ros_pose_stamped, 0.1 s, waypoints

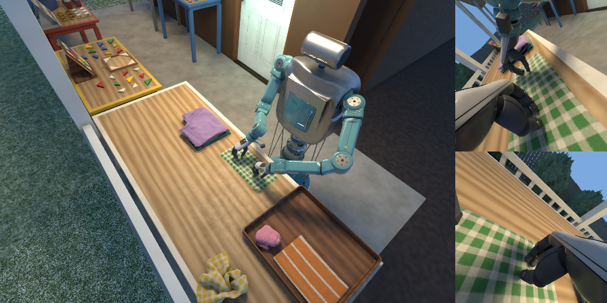R 494 -80 819, 1 -1 -100, 92 -39 1, 17, tips 15 31 124, 21 63 126, 4 63 126. L 488 101 819, 0 -1 -100, -22 98 -1, 17, tips 15 -31 124, 21 -62 125, 4 -63 125. Base. Camera 1142 583 1970, -41 -49 -77, -80 60 4
right_pose: {position: {x: 0.4939, y: -0.0803, z: 0.8194}, orientation: {x: 0.833, y: 0.553, z: 0.004, w: 0.006}}
right_gripper: {position: 0.0174}
right_thumb: {thumb_x: 0.0152, thumb_y: 0.0307, thumb_z: 0.1244}
right_index: {index_x: 0.0212, index_y: 0.0629, index_z: 0.1259}
right_middle: {middle_x: 0.0042, middle_y: 0.0633, middle_z: 0.1257}
left_pose: {position: {x: 0.4877, y: 0.1009, z: 0.8191}, orientation: {x: -0.112, y: 0.994, z: -0.004, w: 0.001}}
left_gripper: {position: 0.0169}
left_thumb: {thumb_x: 0.0153, thumb_y: -0.0306, thumb_z: 0.1241}
left_index: {index_x: 0.0213, index_y: -0.0624, index_z: 0.1250}
left_middle: {middle_x: 0.0041, middle_y: -0.0625, middle_z: 0.1249}
base: {forward: 0.0000, left: 0.0000, turn_left: 0.000}

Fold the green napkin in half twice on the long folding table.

right_pose: {position: {x: 0.4939, y: -0.0803, z: 0.8175}, orientation: {x: 0.831, y: 0.556, z: 0.007, w: 0.010}}
right_gripper: {position: 0.0167}
right_thumb: {thumb_x: 0.0154, thumb_y: 0.0310, thumb_z: 0.1248}
right_index: {index_x: 0.0212, index_y: 0.0631, index_z: 0.1259}
right_middle: {middle_x: 0.0042, middle_y: 0.0632, middle_z: 0.1257}
left_pose: {position: {x: 0.4878, y: 0.1009, z: 0.8176}, orientation: {x: -0.112, y: 0.994, z: -0.009, w: 0.002}}
left_gripper: {position: 0.0165}
left_thumb: {thumb_x: 0.0154, thumb_y: -0.0304, thumb_z: 0.1242}
left_index: {index_x: 0.0214, index_y: -0.0626, index_z: 0.1251}
left_middle: {middle_x: 0.0041, middle_y: -0.0626, middle_z: 0.1248}
base: {forward: -0.0003, left: -0.0001, turn_left: 0.000}
